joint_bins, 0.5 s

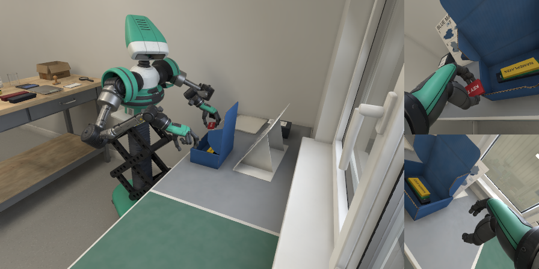R joints 20 50 6 115 67 -70 -10, 526 -295 167, 23 13 -96, 84 47 26, 56, tips 14 12 124, 23 82 125, 7 82 126, -10 40 66, -21 39 60. L joints 65 34 -69 126 21 -111 88, 464 79 118, 13 4 -99, -93 -34 -14, 35, tips 15 -20 124, 24 -70 125, 7 -70 125, -10 -43 56, -22 -42 51. Torso joints 228. Base. Camera 1042 -1139 710, -42 80 -44, 88 48 3

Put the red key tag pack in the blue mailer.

127 128 128 128 128 128 127 148 128 128 128 128 128 128 128 128 128 128 128 128 128 128 128 144 80 117 78 138 159 93 55 128 128 128 128 128 128 128 128 128 128 128 128 128 128 128 129 128 128 128
